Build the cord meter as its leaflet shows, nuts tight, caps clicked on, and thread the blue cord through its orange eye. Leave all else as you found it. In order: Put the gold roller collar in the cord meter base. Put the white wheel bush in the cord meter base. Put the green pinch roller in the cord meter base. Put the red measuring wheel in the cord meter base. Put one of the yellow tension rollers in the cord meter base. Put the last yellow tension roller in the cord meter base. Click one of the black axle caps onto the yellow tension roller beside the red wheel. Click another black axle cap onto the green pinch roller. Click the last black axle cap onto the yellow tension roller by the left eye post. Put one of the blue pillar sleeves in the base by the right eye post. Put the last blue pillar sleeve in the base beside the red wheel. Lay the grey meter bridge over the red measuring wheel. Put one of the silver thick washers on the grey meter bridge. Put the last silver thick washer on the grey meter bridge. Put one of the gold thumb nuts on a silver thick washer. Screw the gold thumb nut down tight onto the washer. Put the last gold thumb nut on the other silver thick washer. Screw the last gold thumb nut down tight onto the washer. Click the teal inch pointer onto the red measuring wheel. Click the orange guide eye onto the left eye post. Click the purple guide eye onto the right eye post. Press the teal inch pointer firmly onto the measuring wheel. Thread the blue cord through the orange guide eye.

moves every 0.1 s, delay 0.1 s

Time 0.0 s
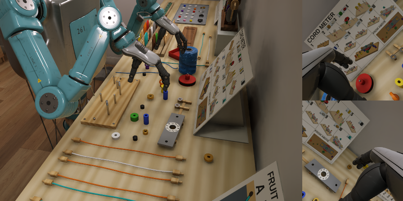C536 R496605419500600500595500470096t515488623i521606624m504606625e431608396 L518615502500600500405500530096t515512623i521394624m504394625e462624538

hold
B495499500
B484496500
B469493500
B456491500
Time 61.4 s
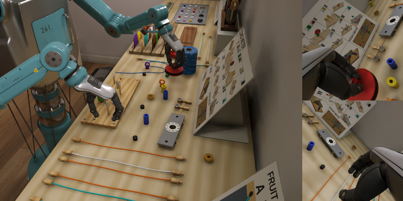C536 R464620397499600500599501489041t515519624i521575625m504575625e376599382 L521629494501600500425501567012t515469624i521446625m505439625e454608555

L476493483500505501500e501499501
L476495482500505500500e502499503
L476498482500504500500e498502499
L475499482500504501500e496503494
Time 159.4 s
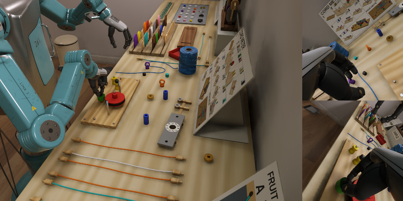C536 R446644464501600500541499591007t516530624i516559626m507545563e426617373 L462620522500600499401500511033t515477624i522430625m504429625e390605570

Rt500498500i500502500
Rt500497500i500503500
Rt500496500i499504500
Rt500498500i499505500m500499503
Rt500501500m500497504
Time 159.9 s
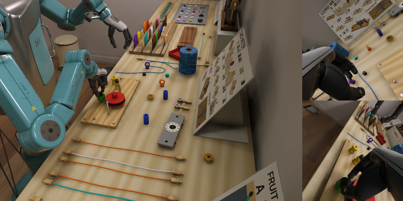C536 R446644464501600500541499591012t515526624i516563626m507545563e426616373 L462620522500600499401500511033t515477624i522430625m504429625e390605570

Ri500502499m500499507
R500499500t500499500i500503499m500500504
Rm500500503
Rm500500502
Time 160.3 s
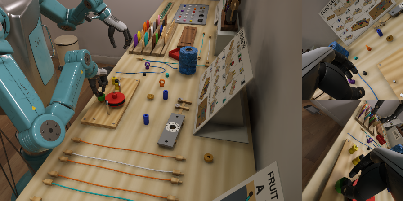C536 R446644464501600500541499591013t516527624i515567625m507543569e426616373 L462620522500600499401500511033t515477624i522430625m504429625e390605570

Rm500500502
Rm500500502
R500499500m500500502
hold
Rm499501502
hold
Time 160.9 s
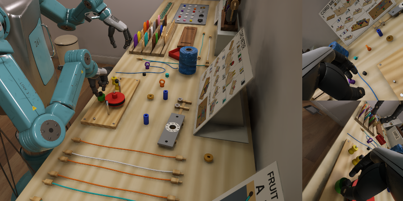C536 R446644464501600500541499591015t515526624i515569625m507543573e426616373 L462620522500600499401500511033t515477624i522430625m504429625e390605570

hold
Lt500501500i499498501m500501500
Lt500508501i498490502m501510494
Lt501517502i497477502m501520480
Lt500528500i495474499m502525462
Lt501523499i496477496m502516463
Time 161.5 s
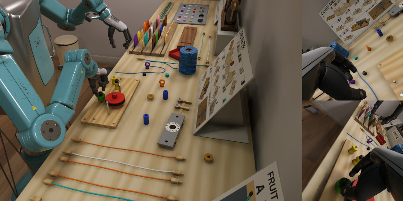C536 R446644464501600500541499591015t515526624i515569625m506543574e426616373 L462620522500600499401500511041t515485626i520417628m504441616e390605570

Lt500515498m501506476
Lt500509498m500501490
Lm500500494
hold
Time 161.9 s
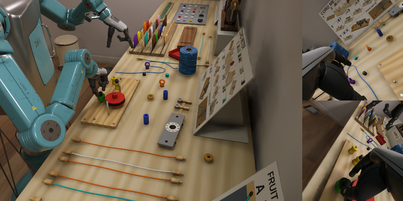C536 R446644464501600500541499591015t515526624i515569625m506543574e426616373 L462620522500600499401500511068t515509624i516395624m506457579e390605570

Lm500500497
hold
hold
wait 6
R500494499 L503502500t500497501i499503501
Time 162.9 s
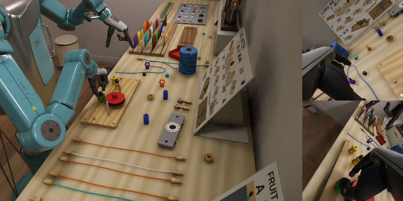C536 R446644464501600500541499591015t515526624i515569625m506543574e426616373 L462620522500600499401500511071t515512623i516395624m506457574e390605570

R500488499 L506505500t500493501i499509501
R501481500 L510507501t500492501
R502477499499501500500t500498500i500501500 L514509501t500492500i500508500
R506479496499505500500 L516511501t500489500i500507500
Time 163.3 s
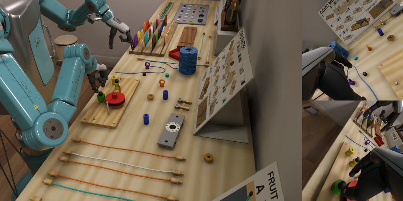C536 R446638463501600500541499591015t515526624i515569625m506543574e428616374 L465622523500600499401500511059t515504624i515404625m506457574e391606569

R512485492500509501500t500496500i500503500 L517512501t500488500i500509500
R517492489500512501500 L517512501t500487500i500512500
R520497487500515500500t500497500i500503500 L517512502t500488500i500514500
R522499485500516500500t500496500i500504500 L517512502t500489500i500514500
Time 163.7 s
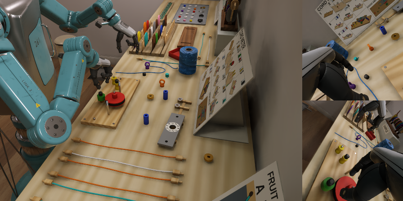C536 R452632460500600500554500584021t515522624i516572625m506543574e431614374 L472627523500600499401500511038t515490624i515416625m506457574e394607566

R522500484500516500500t500497500 L517513501t500490500i500512500
R522500485500516500500t500496500i500504500 L518513501t500491500i500504500
R522500485500516500500 L518512501t500499500i500504500
R522500485500516500500t500495500i499504500 L516513501t500498500
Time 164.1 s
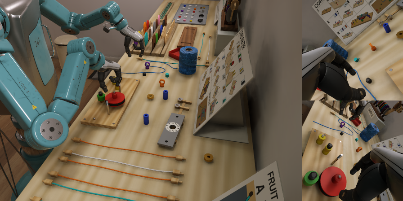C536 R461632454500600500572500569027t515518624i516576625m506543574e430614372 L480633524500600499401500511021t515478624i515428625m506457574e397608564

R522500486499516499500t500497500i499502500 L514514500501500500500i500502500
R522500486499516499500t500495500i500505500 L513515500t501494499i501505499m500500498
R522499486500516500500t500498500i500502500 L511516500t500499500i500499500m500499500
R522499485500516500500t500495500i500505500 L508518500t500496499i500504499m500499500
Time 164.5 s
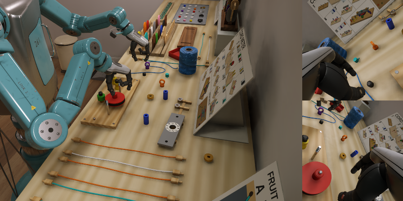C536 R471632447500600500587500550034t515513624i515581625m506543574e430614372 L486639524500600500401500511016t516475624i516432625m506457573e400609561

R522500485500516500500 L505520499t499500501i499499501m500500501
R521500485500516500500 L503519498t500498500i500501500
R521499485500516500500 L503516499t501493499i501506499m500500498
R521499485499516499500 L502511500t500501500i500499500m500500501
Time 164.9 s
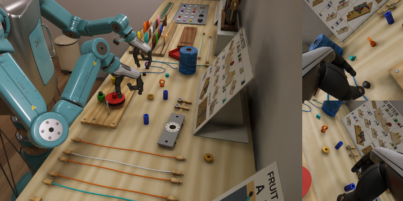C536 R480632441499600500596501528039t515510624i515584625m506543574e430614373 L488647524500600500401500511015t515474624i515432625m506457574e400611558

R521500485499516500500 L501508500m500500501
R519500487500514500500 L501504500i499496501
R516500489500512500500
R512500492500508499500
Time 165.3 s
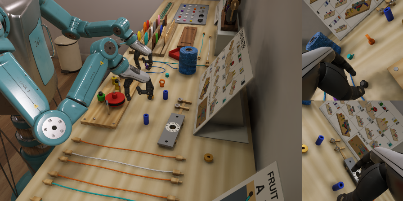C536 R489632435499600500600501506039t515510624i515584625m506543574e432614375 L488650524500600500401500511017t515475624i515430625m506457574e399612557

R508499495500505499500
R504500497500503500500
hold
R500500500
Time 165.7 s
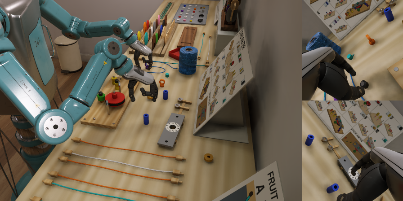C536 R492631433499600500600501499039t515510624i515584625m506543574e433614376 L488649524500600500401500511017t515475624i515430625m506457574e399612557

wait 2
L500501500
L500503500
L499504499
L499505499
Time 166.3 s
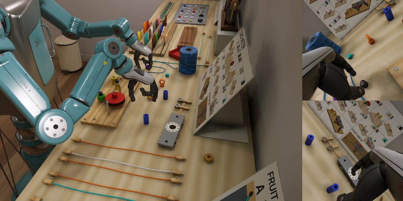C536 R492631433499600500600501499039t515510624i515584625m506543574e433614376 L488650524500600500401500511017t515475624i515430625m506457574e399612557

L500506500
L501507500
L500508500
L500508500
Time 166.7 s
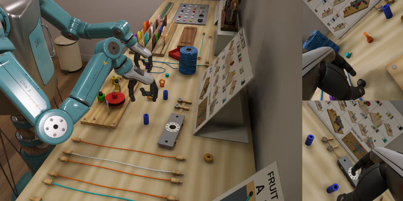C536 R492631433499600500600501499039t515510624i515584625m506543574e433614376 L488653524500600500401500511017t515475624i515430625m506457574e399612557

L500507500
L500505500
L500504500
hold
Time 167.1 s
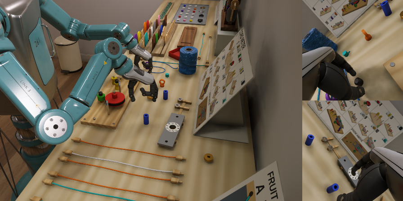C536 R492631433499600500600501499039t515510624i515584625m506543574e433614376 L488655524500600500401500511017t515475624i515430626m506457574e398613556

L499501500
hold
L500500500
hold
Lt500496500i500503500
Lt500494500i500505500
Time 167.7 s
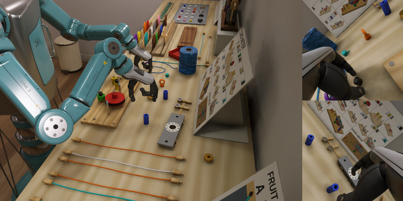C536 R492631433499600500600501499039t515510624i515584625m506543574e433614376 L488656524500600500401500511017t515475624i515430625m506457574e398613556

Lt500494500i500505500
Lt500495500i500506500
Lt500496500i500506500
Lt500496500i500506500
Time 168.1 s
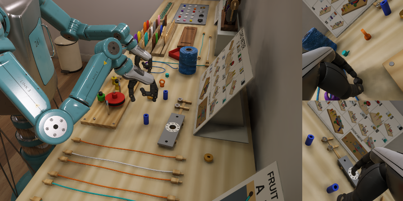C536 R492631433499600500600501499039t515510624i515584625m506543574e433614376 L488656524500600500401500511008t515469625i515436626m506457574e398613556

Lt500498500
Lt500494498i501507498m500500499
Lt501487495i502513495m500500497
Lt502481493i503518493
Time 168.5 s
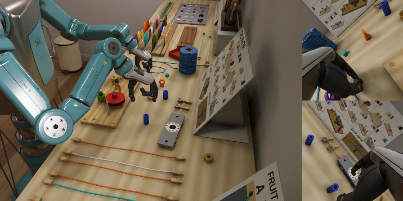C536 R492631433499600500600501499039t515510624i515584625m506543574e433614376 L488656524500600500401500511005t515468625i515439626m506457574e398613556

Lm500500497
Lm500500497
Lm500500497
Lm500500497
hold
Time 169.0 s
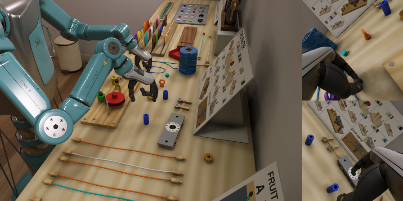C536 R492631433499600500600501499039t515510624i515584625m506543574e433614376 L488656524500600500401500511003t515466624i516440625m506456569e398613556

Lm500500497
hold
Lm500500497
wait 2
L500495500m500499498
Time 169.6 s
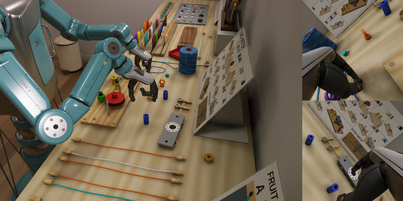C536 R492631433499600500600501499039t515510624i515584625m506543574e433614376 L488656524500600500401500511003t515466624i516440625m506456564e398613556

L500489500
L500481500
L499477499
L496475497500501500500
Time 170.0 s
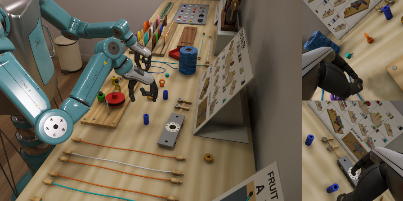C536 R492631433499600500600501499039t515510624i515584625m506543574e433614376 L488650523500600500401500511004t515466624i516440625m506455563e399612557

L491478494500502500500
L484484490500503500500
L478489486500504500500
L474491483500505501500
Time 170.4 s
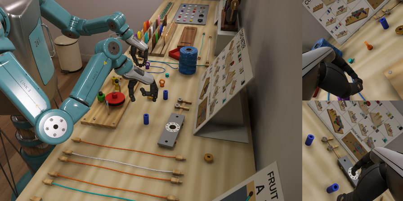C536 R492631433499600500600501499039t515510624i515584625m506543574e433614376 L483642520501600500401501514004t515466624i516440625m506455563e398611559

L473491482500506501500
L473492483500506500500
L474492483500505500500
L474492483499505501500
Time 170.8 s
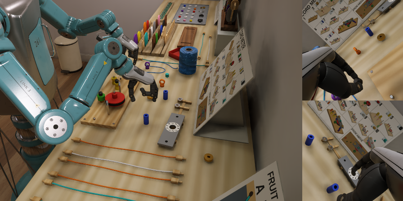C536 R492631433499600500600501499039t515510624i515584625m506543574e433614376 L472638513501600500402501522004t515466624i516440625m506455563e394612560

L474492483500505501500
L475495483500505501500
L477498482500504500500
L481503482
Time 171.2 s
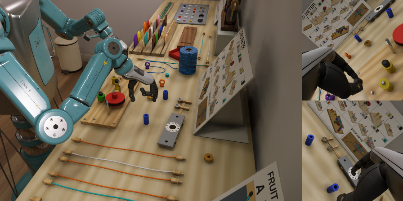C536 R492631433499600500600501499039t515510624i515584625m506543574e433614376 L461635505500600500404500529004t515466624i516440625m506455563e390613560

L486506483
L490506487
L493505491
L497503496
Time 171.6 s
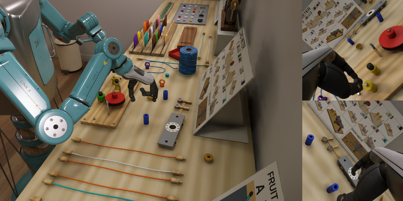C536 R492631433499600500600501499039t515510624i515584625m506543574e433614376 L456637499500600500405500530004t515466624i516440625m506455563e388616557

hold
hold
L500501500
L500502500
L500504500
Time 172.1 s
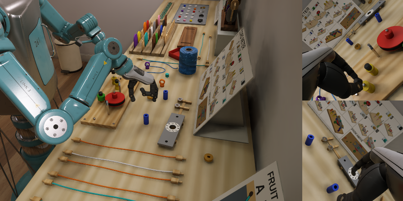C536 R492631433499600500600501499039t515510624i515584625m506543574e433614376 L455638498500600500405500530004t515466624i516440625m506455563e388617557

L500504500
L500504500
L500504501
L499504501
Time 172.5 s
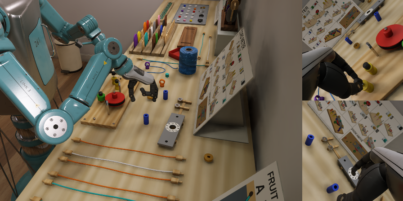C536 R492631433499600500600501499039t515510624i515584625m506543574e433614376 L455640498500600500405500530004t515466624i516440625m506455563e387617557

L499504500
L500504500
hold
L500501500
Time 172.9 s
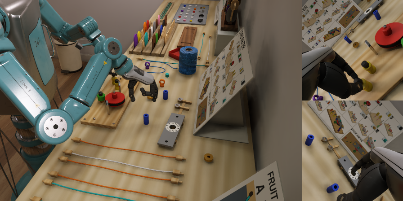C536 R492631433499600500600501499039t515510624i515584625m506543574e433614376 L455642498500600500405500530004t515466624i516440625m506455563e386617557

L500501500
L500502500
hold
L499501500
